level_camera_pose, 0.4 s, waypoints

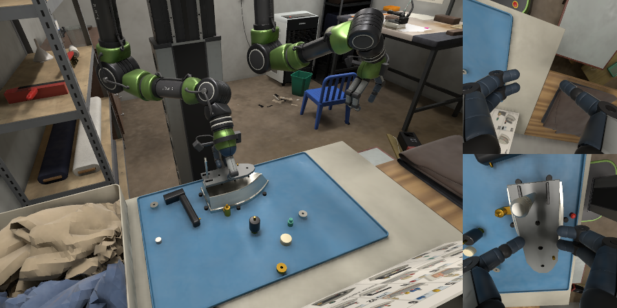R -36 531 629, 0 100 -1, -34 1 94, 45, tips 0 -30 129, 12 32 131, -12 32 131. L 387 401 784, 0 100 0, 84 0 54, 60, tips 0 39 137, 12 -38 138, -12 -38 138. Base. Camera 1419, -2 59 81, 100 4 0
R491633407500600499466501594045t500500500i500500500m500500500 L597600446500600500584500554060t500500500i500500500m500500500 B500500500

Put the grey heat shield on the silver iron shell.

R492633406499600500465499594030t500516493i500487496m500487496 Li500501500m500501500
